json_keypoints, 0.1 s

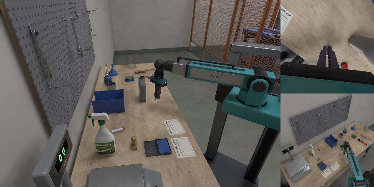R 183 -585 981, 0 -3 -100, -16 -99 3, 8. Camera 1138 38 1659, -67 -56 -49, -63 78 -3
{"arm": {"points": [182.7, -581.0, 1100.8, 185.5, -570.7, 980.4, 181.0, -598.6, 981.3]}}

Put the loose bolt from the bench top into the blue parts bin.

{"arm": {"points": [227.7, -584.9, 1134.3, 230.7, -583.7, 1014.0, 230.7, -603.7, 1015.4]}}
